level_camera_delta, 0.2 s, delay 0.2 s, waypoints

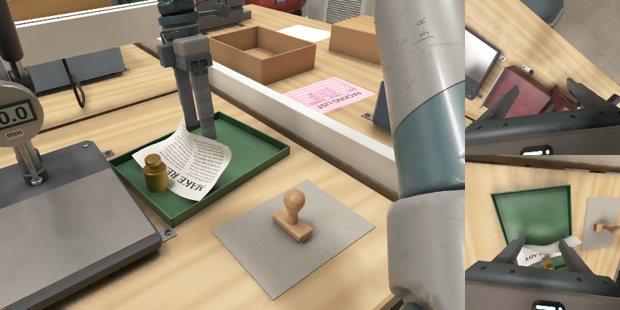R -74 332 578, 10 98 -17, 43 -19 -88, 89. L -465 164 38, 0 100 0, -17 0 -99, 128. Camera 409, -2 57 82, 100 3 0

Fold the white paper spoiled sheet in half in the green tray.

R478491481514479503501 L501500500500500500500
